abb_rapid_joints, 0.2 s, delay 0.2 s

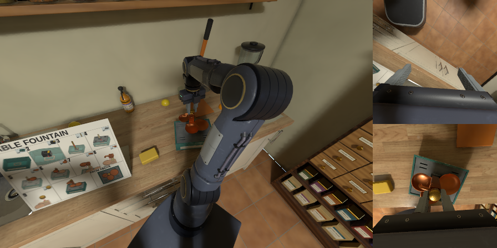R joints 44 -6 6 98 -15 76 171, 281 -472 203, 0 0 -100, -46 -89 0, 27. L joints 16 6 0 89 -20 80 -14, 392 398 213, 0 0 -100, 0 100 0, 110. Torso joints 537. Base. Head -54 48. Camera 18 -64 639, 39 -54 -74, -81 -59 0
T_ROB_R: MoveAbsJ [44.2,-5.8,5.8,97.6,-15.4,76.2,171.0], vmax, fine, tool0;
T_ROB_R: g_MoveTo 26.7;
T_ROB_L: MoveAbsJ [16.2,5.7,0.1,89.0,-19.5,80.1,-13.6], vmax, fine, tool0;
T_ROB_L: g_MoveTo 110.0;
Set_torso [536.8];
Set_base [0.0,0.0,0.0];
Set_head [-54.0,48.0];

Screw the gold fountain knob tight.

T_ROB_R: MoveAbsJ [44.2,-6.0,5.9,97.7,-15.5,76.0,171.7], vmax, fine, tool0;
T_ROB_R: g_MoveTo 37.7;
Set_base [0.1,0.0,0.0];
